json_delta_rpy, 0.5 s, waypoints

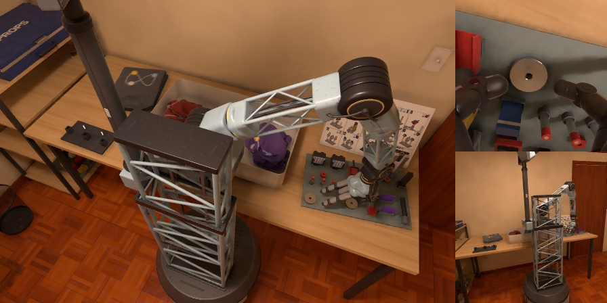R 257 -595 40, 0 -1 -100, -30 96 -1, 54, tips 0 -40 164, 30 124 157, 0 37 165, -30 123 158. Base. Camera -507 -310 1181, 57 22 -79, 36 -93 0

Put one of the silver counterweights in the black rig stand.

{"arm": {"position": {"x": -0.9, "y": 6.0, "z": -0.1}, "rotation": {"roll": 0.2, "pitch": 0.2, "yaw": 2.8}, "grip": 0.43, "thumb": {"thumb_x": 0.0, "thumb_y": -5.1, "thumb_z": 8.1}, "index": {"index_x": 0.0, "index_y": 0.3, "index_z": -0.2}, "middle": {"middle_x": 0.0, "middle_y": 5.0, "middle_z": 8.0}, "ring": {"ring_x": 0.0, "ring_y": 1.6, "ring_z": -1.3}}, "base": {"forward": 0.1, "left": 0.0, "turn_left": 0.1}}
